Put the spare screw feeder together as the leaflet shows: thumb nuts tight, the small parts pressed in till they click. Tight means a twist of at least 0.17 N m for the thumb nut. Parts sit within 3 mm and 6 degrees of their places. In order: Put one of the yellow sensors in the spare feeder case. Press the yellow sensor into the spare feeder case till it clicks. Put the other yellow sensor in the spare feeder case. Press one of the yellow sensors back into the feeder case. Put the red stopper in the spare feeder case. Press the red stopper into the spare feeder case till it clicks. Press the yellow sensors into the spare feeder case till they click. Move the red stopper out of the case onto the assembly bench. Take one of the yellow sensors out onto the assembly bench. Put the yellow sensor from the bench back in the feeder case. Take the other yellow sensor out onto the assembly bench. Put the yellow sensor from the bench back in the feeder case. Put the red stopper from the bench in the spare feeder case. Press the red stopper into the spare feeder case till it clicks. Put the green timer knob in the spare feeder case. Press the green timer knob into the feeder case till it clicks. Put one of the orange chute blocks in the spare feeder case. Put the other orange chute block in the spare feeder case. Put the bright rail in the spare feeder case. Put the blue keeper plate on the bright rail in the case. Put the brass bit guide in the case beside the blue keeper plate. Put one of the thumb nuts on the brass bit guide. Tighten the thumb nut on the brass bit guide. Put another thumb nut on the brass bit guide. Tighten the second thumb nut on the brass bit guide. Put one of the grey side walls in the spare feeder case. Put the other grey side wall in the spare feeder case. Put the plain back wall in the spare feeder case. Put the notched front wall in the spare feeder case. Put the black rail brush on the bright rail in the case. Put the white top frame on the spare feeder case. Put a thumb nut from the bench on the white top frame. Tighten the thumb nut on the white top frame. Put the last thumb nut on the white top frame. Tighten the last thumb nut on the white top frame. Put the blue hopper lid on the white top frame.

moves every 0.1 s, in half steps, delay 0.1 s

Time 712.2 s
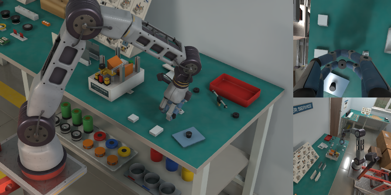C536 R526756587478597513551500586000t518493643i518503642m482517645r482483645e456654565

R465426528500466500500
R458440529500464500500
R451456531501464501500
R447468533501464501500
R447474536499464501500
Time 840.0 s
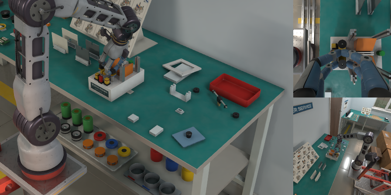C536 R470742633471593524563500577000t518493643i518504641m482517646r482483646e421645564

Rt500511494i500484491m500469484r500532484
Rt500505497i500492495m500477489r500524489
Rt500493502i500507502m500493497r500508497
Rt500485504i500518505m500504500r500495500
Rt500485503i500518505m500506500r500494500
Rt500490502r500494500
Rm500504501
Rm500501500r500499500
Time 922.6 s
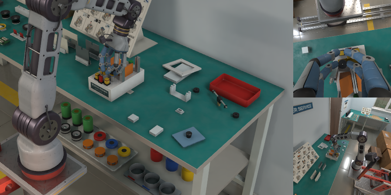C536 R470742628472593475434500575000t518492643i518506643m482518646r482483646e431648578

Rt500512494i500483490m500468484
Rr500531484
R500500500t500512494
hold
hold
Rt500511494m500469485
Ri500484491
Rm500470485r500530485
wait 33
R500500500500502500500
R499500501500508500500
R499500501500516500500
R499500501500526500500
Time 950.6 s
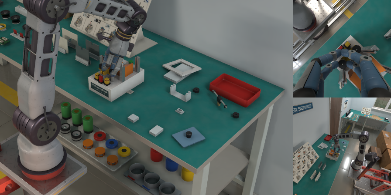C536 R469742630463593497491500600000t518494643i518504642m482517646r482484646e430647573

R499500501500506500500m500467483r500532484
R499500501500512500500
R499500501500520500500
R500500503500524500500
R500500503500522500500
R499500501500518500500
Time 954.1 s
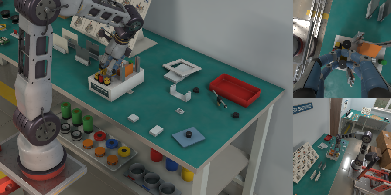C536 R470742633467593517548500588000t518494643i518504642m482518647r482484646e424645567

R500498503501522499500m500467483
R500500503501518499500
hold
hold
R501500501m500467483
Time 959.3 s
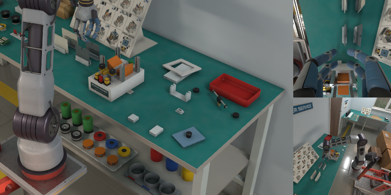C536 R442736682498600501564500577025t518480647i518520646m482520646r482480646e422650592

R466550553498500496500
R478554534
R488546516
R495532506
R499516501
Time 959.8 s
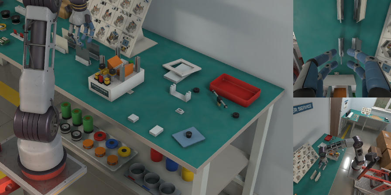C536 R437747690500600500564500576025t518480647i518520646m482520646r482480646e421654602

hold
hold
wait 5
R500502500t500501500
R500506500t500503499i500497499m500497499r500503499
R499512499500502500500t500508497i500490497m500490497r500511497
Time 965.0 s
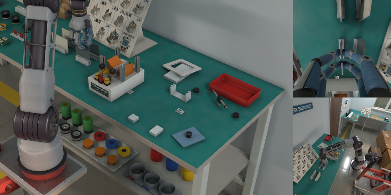C536 R437748689500600500564499577000t518492644i518506644m482507644r482493644e421654600

R514426491500468500500
R516438485500466500500
R517456481500464500500
R519468479500464500500
R521474479500464500500
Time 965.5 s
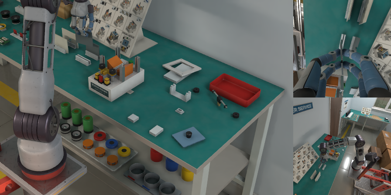C536 R440732686500600501540499592000t518492644i518506644m482507644r482493644e421651594

R521474479499464499500
R521474479499462499500
R521474479499462499500
R523476480500464500500
R521474479500464500500
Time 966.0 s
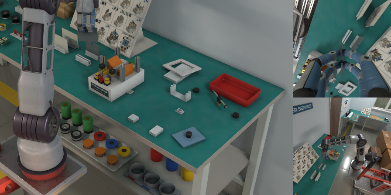C536 R446726681500600500509499600000t518492644i518506644m482507644r482493644e422650589

R521474479500464500500
R521474479499462499500
R521478479499462499500
R523480477500464500500
R528486474500464500500
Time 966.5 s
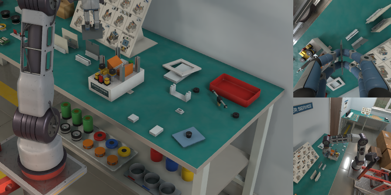C536 R451720675500600500476500597000t518492644i518506644m482507644r482493644e422648585

R534490471499464501500
R535492470497462500500
R536494468500464500500
R535496467500464500500
R535496467500464500500
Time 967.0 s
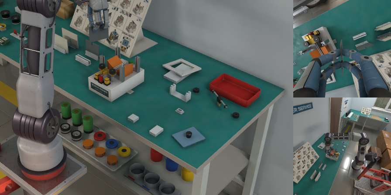C536 R459718668500600501447499585000t518492644i518506644m482507644r482493644e423647580

R536498468499462499500
R536500468499464499500
R532516473500474500500
R524528479500486500500
R515532486
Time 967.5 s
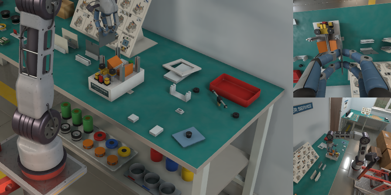C536 R467719660499600500426499567000t518492644i518506644m482507644r482493644e424647577

R509526492t500517491i500477487m500476486
R505514497
hold
hold
hold
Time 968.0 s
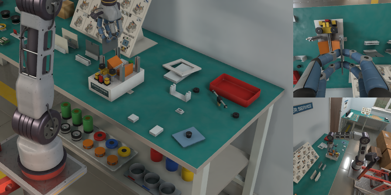C536 R469723658500600500425500567000t518492644i518506644m482507644r482493644e424647577

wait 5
R500502500501498499500
R500504500500498497500
R499504499
R500506500
R500506500
R500506500
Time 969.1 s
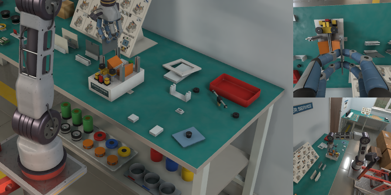C536 R469724658501600500425501566000t518492644i518506644m482507644r482493644e424647577

R499506499
R500506500
hold
hold
hold
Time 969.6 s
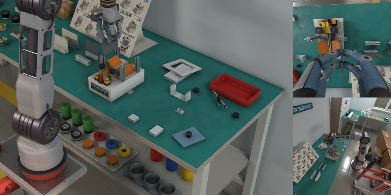C536 R469725658501600500425501566000t518492644i518506644m482507644r482493644e424647576

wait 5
R500502500496500502500
R500498500495500503500
R500498500
R500498500497500503500
R500500500
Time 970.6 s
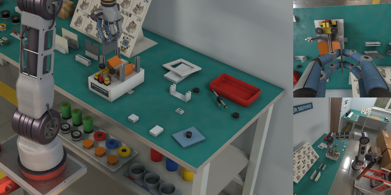C536 R469725658500600498425501566000t518492644i518506644m482507644r482493644e424647578

R500502500
R500504500
R500504500
R500504500
hold
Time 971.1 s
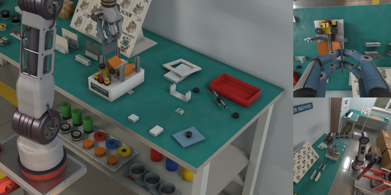C536 R469726658499600497425501566000t518492644i518506644m482507644r482493644e425647578

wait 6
Ri500476486
hold
R500502500
R500506500
R499510499
R499514499
R500518500501500499500
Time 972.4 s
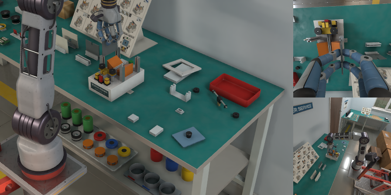C536 R469727658499600497425501566000t518492644i518506644m482507644r482493644e425647578

R501522501
R500522500
R500522500
R500520500
R501520501
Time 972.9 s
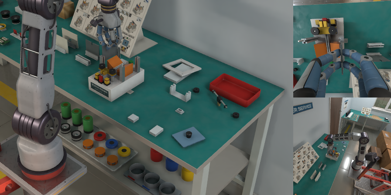C536 R469733658500600498425501566000t518492644i518506644m482507644r482493644e425647579

R503520500
R501522499
R500522500
R499520501
R499518501
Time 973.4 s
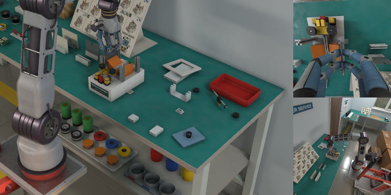C536 R469738658500600498425501566000t518492644i518506644m482507644r482493644e426648580

R500514500
R501510501
hold
R500502500
hold
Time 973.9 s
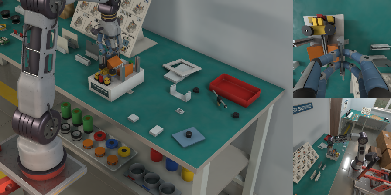C536 R469741658500600498425501566000t518492644i518506644m482507644r482493644e426648581

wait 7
R500502500
R501506499
R501508499
R500506500
R500504500
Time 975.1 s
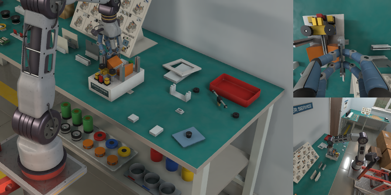C536 R469742658500600498425501566000t518492644i518506644m482507644r482493644e426648581

R500504500
hold
hold
Rt500517490m500477487
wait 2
Rt500509496i500487494m500488495r500513494
Rt500500501i500499500m500499500r500501500
Rt500499500i500501500m500501500r500499500
hold
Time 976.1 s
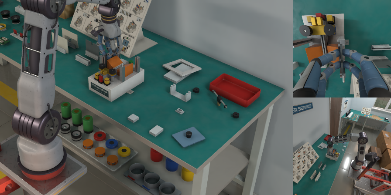C536 R469742658500600498425501566002t518490645i518508644m482509645r482491645e426648581

Rt500500499i500500499m500500499r500500499
Rt500499500i500500499
Rt500499500m500500499
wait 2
Rt500501499
hold
Rt500501500i500500501m500500501
R500492500
R500480500r500499500
R497462503500504500500
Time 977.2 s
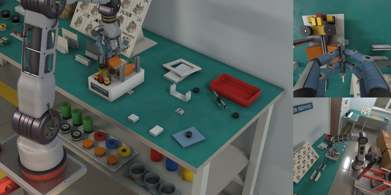C536 R469741658500600498425501566003t518490645i518509645m482510645r482490644e426648581

R496452507500510500500t500499499i500500499
R492450515500522500500t500498499i500501499m500501499r500499500
R488458519500530500500t500497501i500504501m500503501r500497501
R485472526500534500500t500495502i500506502m500506501r500495502
R482486529500536500500t500495502i500507502m500506502r500494502
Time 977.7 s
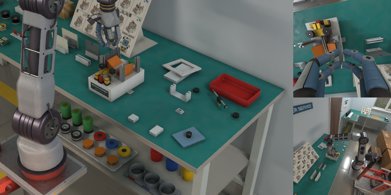C536 R467730662500600498439501579009t518487645i518512645m482512645r482487645e425648581

R484498534500536500500t500496501m500505501
R484502534501536501500t500497501i500504501m500504501r500497501
R482504535501534501500
R479504535501536499500r500498500
R479504535501536499500t500499500
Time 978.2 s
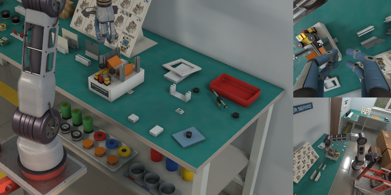C536 R462730670500600499466501594019t518482647i518518647m482518646r482483647e426649586

R479506535500536500500i500501500m500501500
R482506535501534501500
R481504537503534500500t500499500i500501500m500501500r500499500
R481504537501536499500
R481504537500536500500
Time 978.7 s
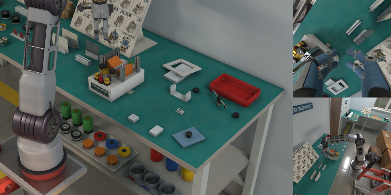C536 R458731680500600500496500600022t518481647i518519647m482519646r482481646e426651592

R479504535500534500500
R482504535501534501500t500499500i500501500m500501500r500499500
R482504535501536499500
R484508534501536499500
R482508532501536499500
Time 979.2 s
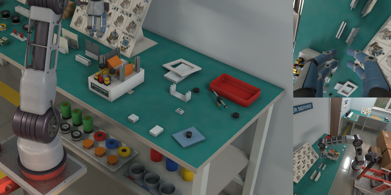C536 R453733688500600500527500596024t518480647i518520647m482519646r482480646e426654599

R482512535501534501500
R479520535501534501500
R478528537500536500500
R477532535500536500500
R481534534500534500500
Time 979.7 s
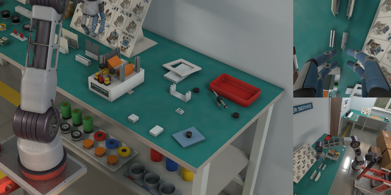C536 R448738697500600500555500584024t518480647i518520647m482520646r482480646e426657607

R487538523500524500500
R492544515500516500500
R495538506
R497528500
hold
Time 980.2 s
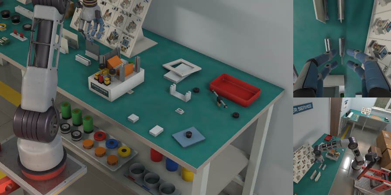C536 R446747701500600500565500576024t518480647i518520647m482520646r482480646e426660612

R501506499
hold
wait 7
R500502500
R499506501t500501500i500499500m500499500r500501500
R499512501t500503499i500495499m500496499r500504499
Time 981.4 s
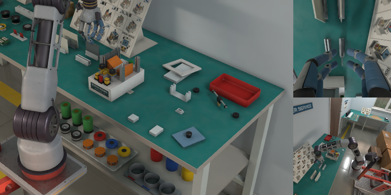C536 R446748701500600500565500576024t518480647i518520647m482520646r482480646e426660612

R499518501t500501500i500498500m500499500r500501500
R500522500t500502499i500497499m500497499r500503499
R500524500501502499500t500507498i500490497m500489497r500510497
R500522500t500502500i500499500m500499500r500501500
R499520501t500503499i500494498m500495498r500505498
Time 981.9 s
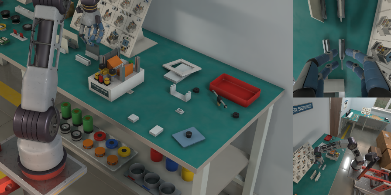C536 R446753701501600500565499576011t518486645i518512645m482512645r482487645e426661613

R500514503t500497502i500504502m500504502r500497502
R500510500t500501500i500498500m500498500r500502500
R500504500t500506498i500492497m500491497r500508497
R500502500t500499501i500503501m500502501r500498501
Rt500497501m500505502
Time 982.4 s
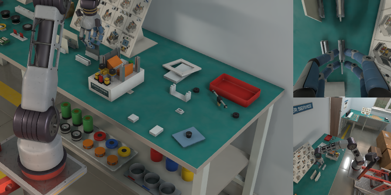C536 R446756701501600500566499576004t518488645i518509644m482509644r482490644e426661614

Rm500508503r500493503
Rm500504501r500497501
Rm500501500
hold
hold
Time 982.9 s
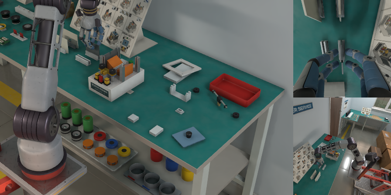C536 R446756701501600500566499576016t518484646i518516647m482516647r482484647e426661614

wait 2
Rt500502500i500497500m500497500r500503500
Rt500501500i500497499m500497499r500503499
Rt500508497i500487495m500488495r500512495
Rt500501500i500498500m500498500r500502500
Rt500502499i500497499m500497499r500503499
